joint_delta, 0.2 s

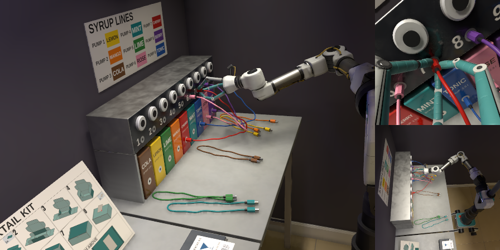R joints 103 72 -118 106 2 -39 -108, 776 -434 1118, 95 -12 -27, -30 -41 -86, 9, tips 0 -15 196, 5 6 197, -7 6 197. Torso joints 343. Base. Camera 128 1101 1681, 40 -82 -41, -91 -39 -10

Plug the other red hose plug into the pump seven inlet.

R497489501486503504501540t500530487i460475474m541475474 B500500500
